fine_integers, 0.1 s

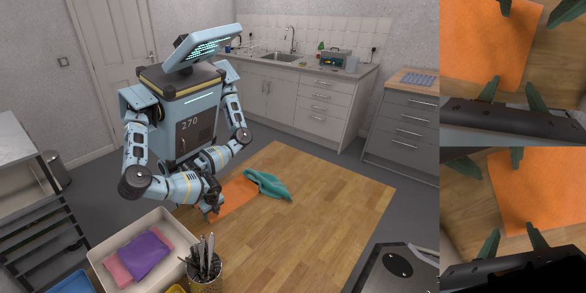R 340 -171 779, -13 5 -99, 14 99 3, 55. L 224 -158 775, 1 4 -100, -13 -99 -4, 55. Base. Camera 930 -661 1651, -61 58 -54, 71 70 -4
33983,-17096,77922,-2044,-29981,-568,5510,22380,-15775,77469,-30969,2056,-67,5523,0,0,0

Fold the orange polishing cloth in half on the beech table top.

33980,-17097,76922,-2066,-30004,-574,5510,22452,-15895,76469,-30987,2061,-56,5523,-4,-22,0
